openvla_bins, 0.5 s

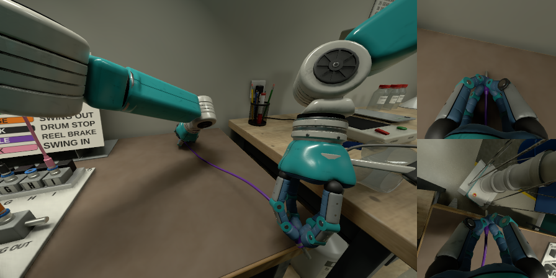R 132 129 192, -13 99 0, -99 -13 3, 2, tips 0 -1 121, 8 0 123, 0 14 121, -13 0 121. L -104 -5 558, -41 31 86, 35 -82 46, 2, tips 0 2 121, 7 0 123, 0 -13 122, -13 0 121. Base. Head 0 25. Camera 250, 0 -91 -42

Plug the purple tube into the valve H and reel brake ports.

129 118 124 129 127 128 0 128 128 128 128 128 128 128 128 128 128 128 128 132 114 114 127 127 127 0 128 131 130 132 128 132 128 124 130 124 128 131 128 128 128 128 128
